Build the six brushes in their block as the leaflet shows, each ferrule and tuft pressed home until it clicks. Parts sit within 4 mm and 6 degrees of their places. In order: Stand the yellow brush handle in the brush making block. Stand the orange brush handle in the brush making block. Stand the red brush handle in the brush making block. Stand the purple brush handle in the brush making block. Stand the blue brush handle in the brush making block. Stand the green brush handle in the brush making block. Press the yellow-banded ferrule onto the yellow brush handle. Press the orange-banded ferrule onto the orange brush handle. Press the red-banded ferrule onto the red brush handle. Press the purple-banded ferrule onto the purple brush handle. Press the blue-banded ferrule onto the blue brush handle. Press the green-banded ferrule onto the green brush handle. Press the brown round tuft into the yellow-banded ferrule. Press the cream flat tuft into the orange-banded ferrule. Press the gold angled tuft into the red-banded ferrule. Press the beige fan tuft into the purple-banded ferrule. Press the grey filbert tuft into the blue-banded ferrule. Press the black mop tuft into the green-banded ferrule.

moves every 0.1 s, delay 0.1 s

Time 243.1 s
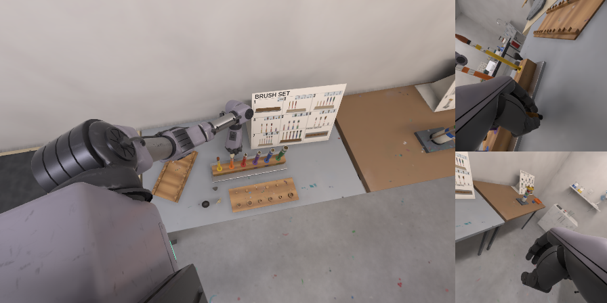C568 R594643199500600501590500544023t515527624i522566625m505566625r489540566l473538560e521650160 L507721343529595489538500593007t515467624i521445626m505445626r489460566l473462559e456644316 E564568

L500493500t500493498i500503498m500503498r500500499
L500487500t501486495i500506497m500505496r500500497l500500497
L500484500t502482494i499508497m500508496
L500485500t502484494r500500497
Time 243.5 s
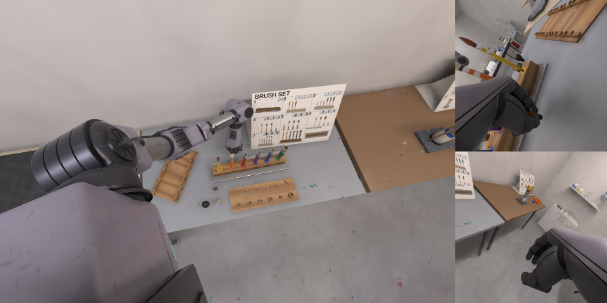C568 R594643199500600501590500544023t515527624i522566625m505566625r489540566l473538560e521650160 L507717343529595489538500593004t515465624i521446625m505446625r489460564l473462558e454644316 E564568

L500491500t501484494i499509496m500508496r500500497l500500498
L500497500l500500498
Lr500500497l500500498
hold
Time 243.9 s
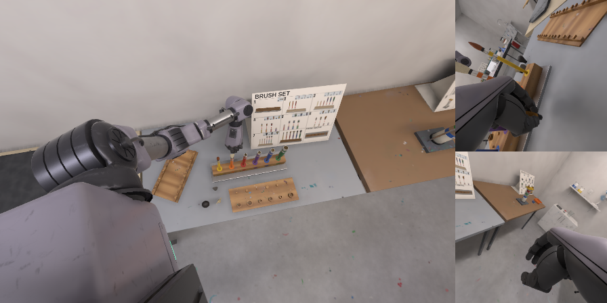C568 R594643199500600501590500544023t515527624i522566625m505566625r489540566l473538560e521650160 L507714343529595489538500593004t515464624i521446625m505446625r489460561l473462555e451644317 E564568

L501499500501500500500i499509497r500499497l500499498
L503494500505497502500
L506488499510493505500
L510483498513489506500r500499498l500499498
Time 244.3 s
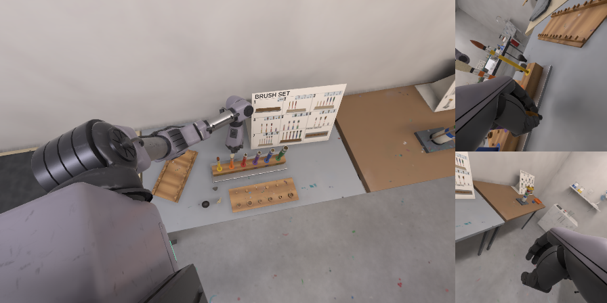C568 R594643199500600501590500544023t515527624i522566625m505566625r489540566l473538560e521650160 L508712343527596494535496594004t515464624i521446625m505446625r488459558l473461553e450644316 E564568

L513481499513487505500
L514481500512486503500
L514482501511485503500
L514483501510484502500
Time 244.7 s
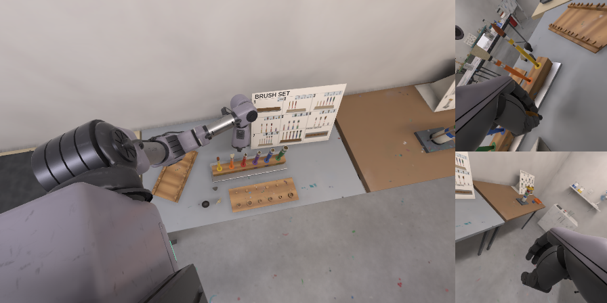C568 R594643199500600501590500544023t515527624i522566625m505566625r489540566l473538560e521650160 L513704344520597516517480596003t515464624i521446625m505446625r488458556l472460551e448647312 E564568

L516483502509483502500
L515483502508482501500
L514484502507482501500
L513485502506482501500
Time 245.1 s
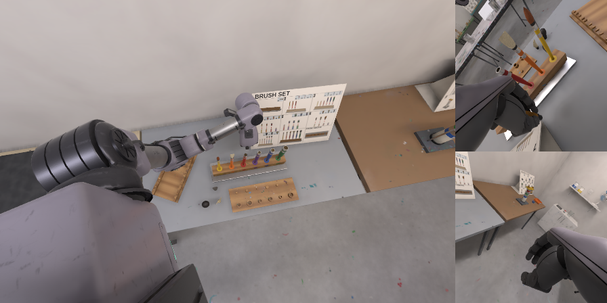C568 R595643199500600500590500544023t515527624i522566625m505566625r489540566l473538560e521650160 L519697345511594532494468595003t515464624i521446625m505446625r488458556l472460551e450648308 E564568

L513485503505482500500
L513485504505482499500
L512485504505481499500
L512486504504481500500
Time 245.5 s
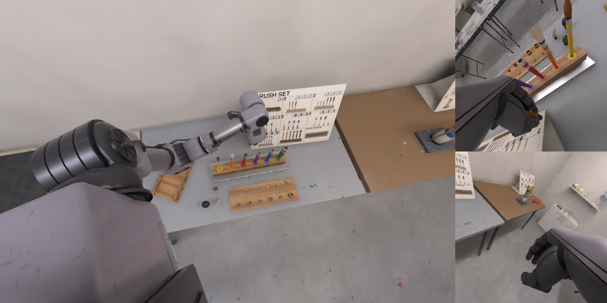C568 R594643199500600501590500544023t515527624i522566625m505566625r489540566l473538560e521650160 L523691347501591541469461587003t515464624i521446625m505446625r488458556l472460551e454649305 E564568

L511486504504481500500
L511486504504481499500
L510487504503481498500
L509487505503482498500
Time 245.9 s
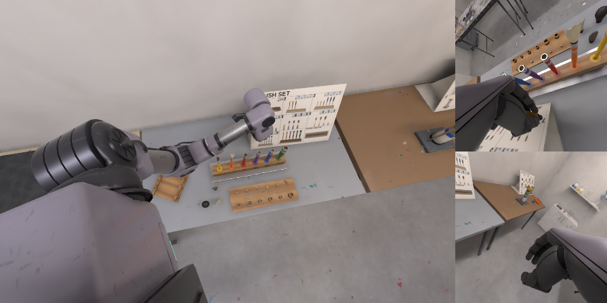C568 R594643199500600500590500544023t515527624i522566625m505566625r489540566l473538560e520650160 L528685349490589544446457573003t515464624i521446625m505446625r488458556l472460551e459649303 E564568

L509487506503482499500
L510487506503481499500
L509488506502481498500
L508488505502481497500
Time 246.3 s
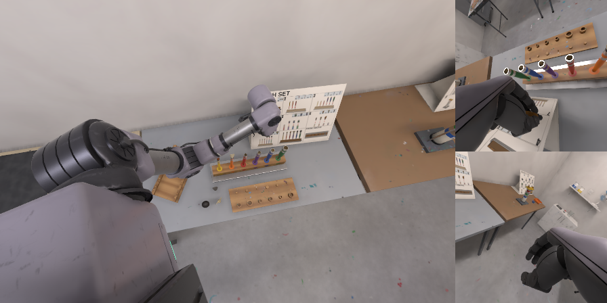C568 R595643199500600500590500544023t515527624i522566625m505566625r489540566l473538560e520650160 L531679351479588543428456554003t515464624i521446625m505446625r488458556l472460551e463649302 E564568

L507488506502481497500
L507488506502482498500
L507488506503481498500
L507489506503481497500
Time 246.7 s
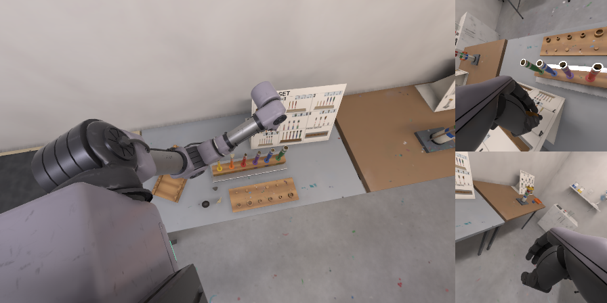C568 R594643199500600501590500544023t515527624i522566625m505566625r489540566l473538560e521650160 L534674354471588539415458531003t515464624i521446625m505446625r488458556l472460551e467648301 E564568

L506490506502481497500
L505490507502482497500
L505489507502482496500
L505489507502481496500
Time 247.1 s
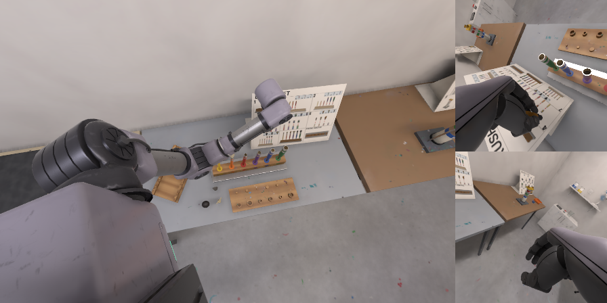C568 R594643199500600501590500544023t515527624i522566625m505566625r489540566l473538560e521650160 L536670356465588533408462505003t515464624i521446625m505446625r488458556l472460551e471647301 E564568

L504490507503481496500
L504490507503482496500
L503490507503482496500
L502490508503481496500
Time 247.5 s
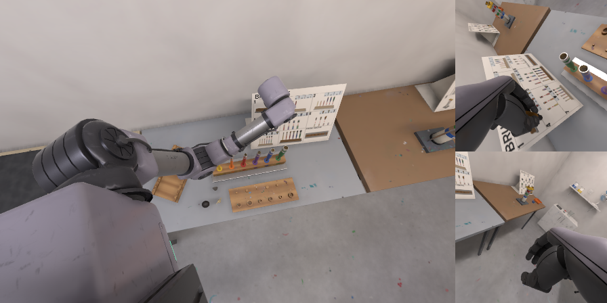C568 R594643199500600500590500544023t515527624i522566625m505566625r489540566l473538560e520650160 L538665359463589526408468478003t515464624i521446625m505446625r488458556l472460551e474646300 E564568

L502492507503482495500
L501492507503482495500
L501492507503482495500
L501492507503482495500
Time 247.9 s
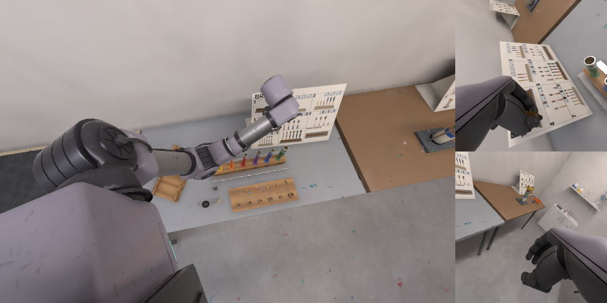C568 R594643199500600500590500544023t515527624i522566625m505566625r489540566l473538560e521650160 L538662362463591519415475453003t515464624i521446625m505446625r488458556l472460551e477645300 E564568

L501493507503482495500
L500494507503482495500
L499494507504481495500
L499495507504482495500
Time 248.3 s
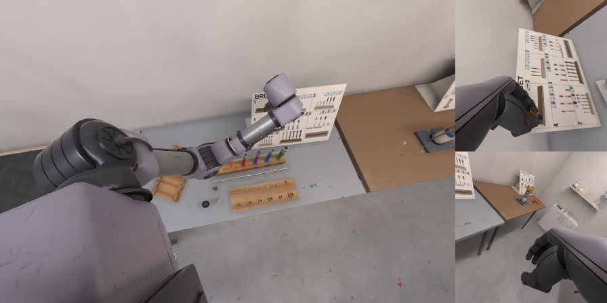C568 R594643199500600501590500544023t515527624i522566625m505566625r489540566l473538560e521650160 L538659364465593513429484431003t515464624i521446625m505446625r488458556l472460551e479645300 E564568

L499496506504482495500
L498497506504482495500
L498499506504482495500
L498502504503483496500
